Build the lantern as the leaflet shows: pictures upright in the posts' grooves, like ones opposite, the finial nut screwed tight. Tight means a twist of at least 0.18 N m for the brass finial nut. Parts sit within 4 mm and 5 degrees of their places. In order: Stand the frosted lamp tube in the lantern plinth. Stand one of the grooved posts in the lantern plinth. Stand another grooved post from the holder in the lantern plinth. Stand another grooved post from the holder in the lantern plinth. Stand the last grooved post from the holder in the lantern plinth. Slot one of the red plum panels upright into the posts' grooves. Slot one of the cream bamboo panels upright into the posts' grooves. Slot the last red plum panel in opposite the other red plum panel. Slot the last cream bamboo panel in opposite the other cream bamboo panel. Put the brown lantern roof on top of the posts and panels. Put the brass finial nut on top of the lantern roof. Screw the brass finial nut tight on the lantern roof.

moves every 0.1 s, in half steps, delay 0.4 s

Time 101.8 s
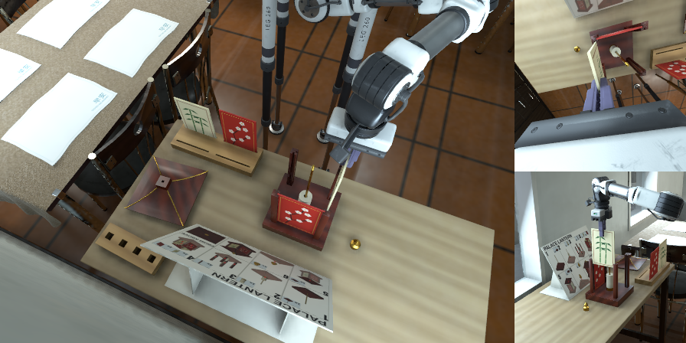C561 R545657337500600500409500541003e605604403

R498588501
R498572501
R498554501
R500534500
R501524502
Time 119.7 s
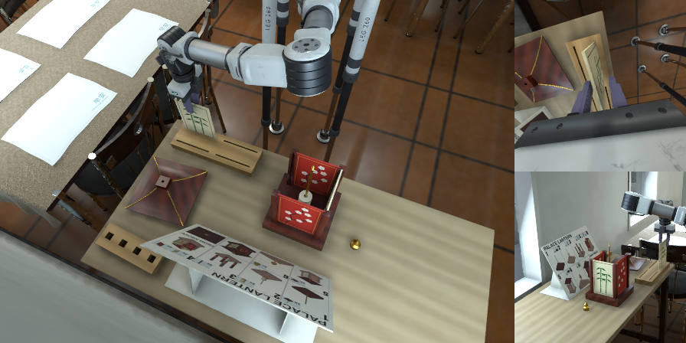C561 R449698416500600500541500591030e523617370

R500500497500502500470
hold
R500500500500500500500
hold
hold
hold
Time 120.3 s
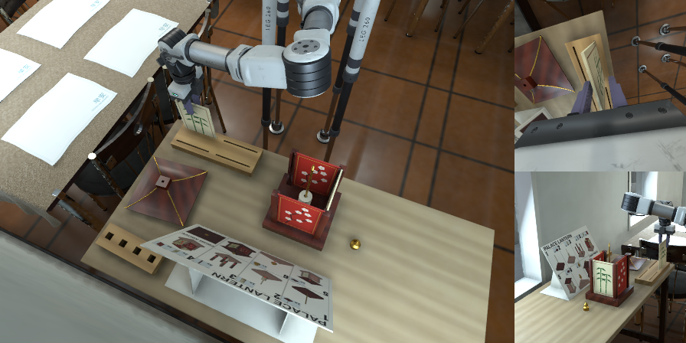C561 R449698416500600500542500591030e523617370

hold
hold
R500488500
R500466500e506494501
R500456500e508488501
R500460500500498500500e508486501
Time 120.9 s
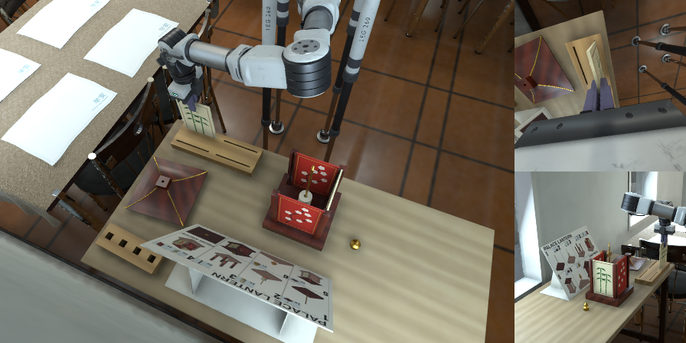C561 R449698416500600500542500591003e523617370

R509462491500492500500e521476502
R524454478500482500500e543470501
R541442464500472500500
R551434454500464500500
R558430447500462500500e590484502
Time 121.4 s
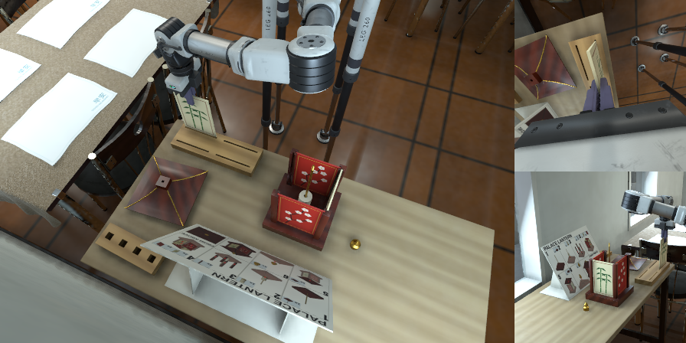C561 R450688415500600500538500592003e526614371

R561428444502460499500e592502501
R563430443502460499500e589498508
R562432442500460500500
R563432440499460498500
R564432438499460498500
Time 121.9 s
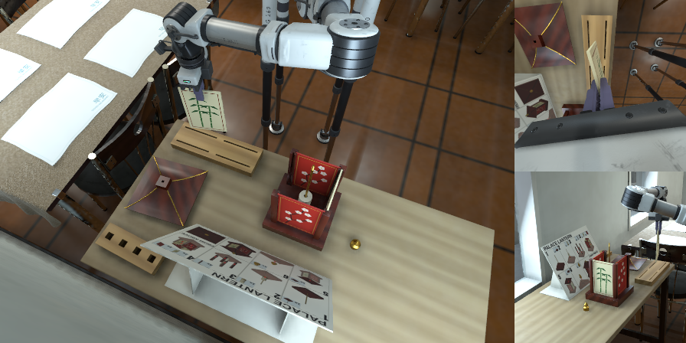C561 R462672404499600500510500599003e547608371

R565434436500460500500
R565438436500460500500
R565438436502460499500
R567436435500460497500
R569438434499460498500
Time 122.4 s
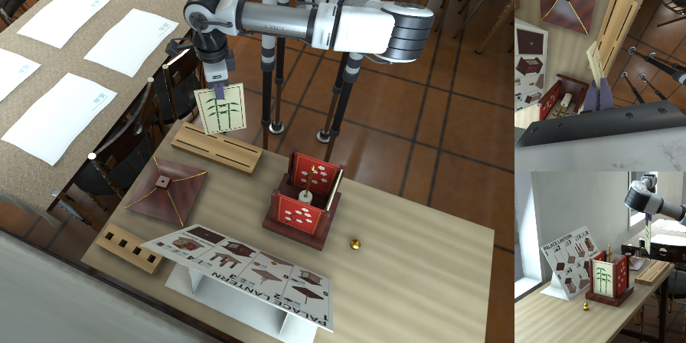C561 R479655388499600500475500597003e569602378

R567442432499460498500
R566452431500460500500
R568462427500460500500
R568478427500460500500
R565494432499460498500
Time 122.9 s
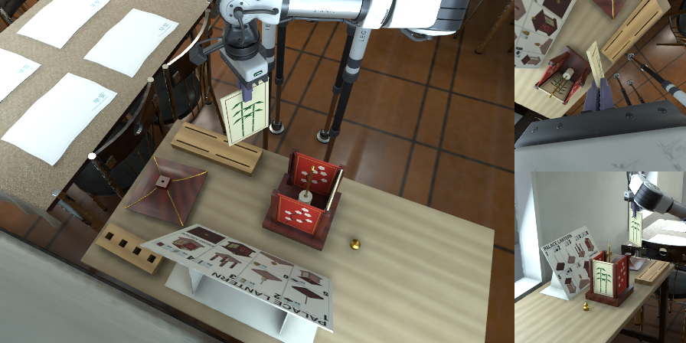C561 R498638370500600500439500579003e583597388

R551512444499462498500
R534526458499462498500
R522536472500468500500
R513540484500478500500
R507536493498488501500
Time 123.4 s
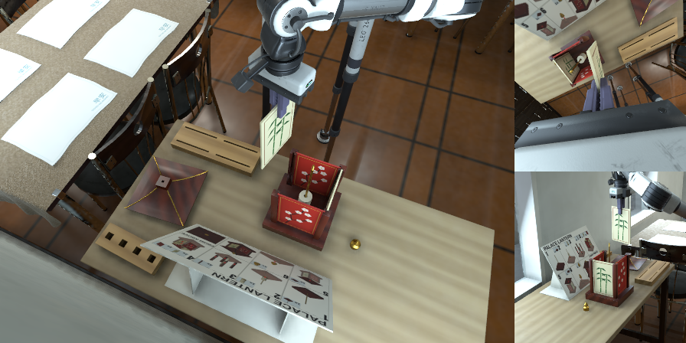C561 R513635353500600500416500553003e591595394

R502524499
R498510501
hold
R500500500
hold
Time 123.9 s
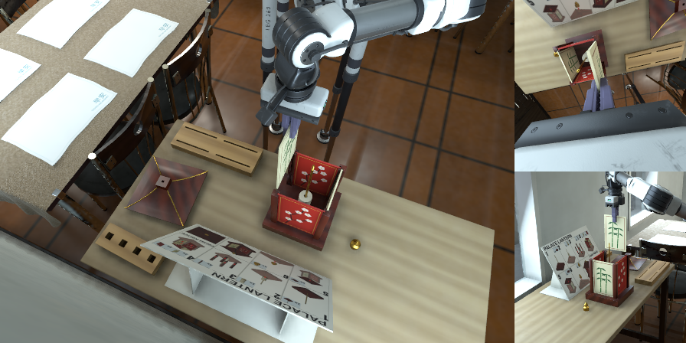C561 R515644350500600500409500541003e593598395

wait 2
R500502500
R500506500
R500508500
R500510500
R500510500
R498510501
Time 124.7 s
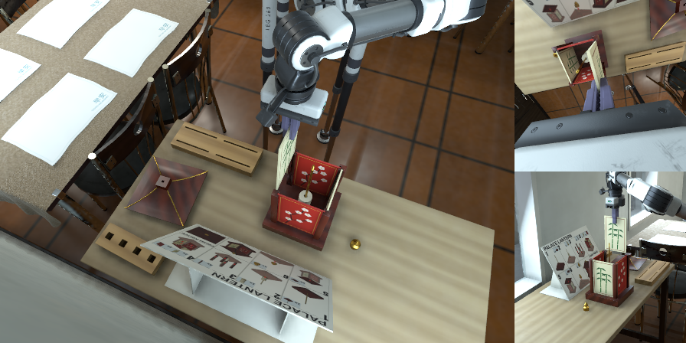C561 R515644350500600500409500541003e593598394

R498510501
R500510500
R499506498
hold
R500500500
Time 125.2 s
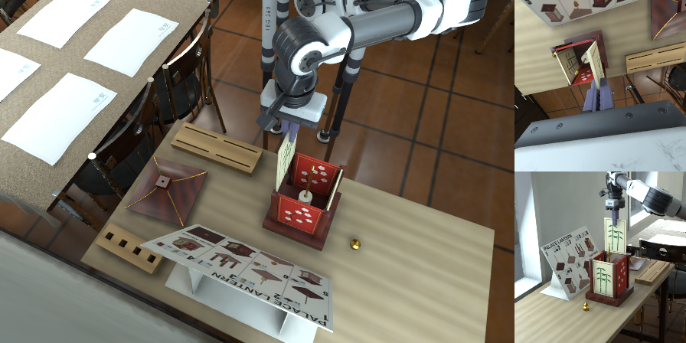C561 R515647350500600500409500541003e594599394

hold
hold
hold
R500526500
R500554500
R500580500
